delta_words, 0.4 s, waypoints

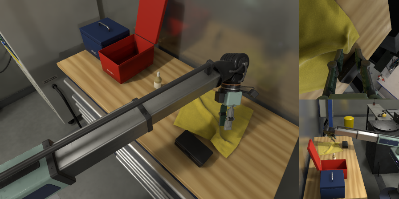R 304 541 328, 2 82 -57, 10 -57 -82, 26. Base. Camera 624, 2 77 63, 100 -3 0

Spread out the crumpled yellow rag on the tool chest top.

R left 77 up 4 away 29 tipaway 9 ccw 28 tipleft 16 open 3 B499500500
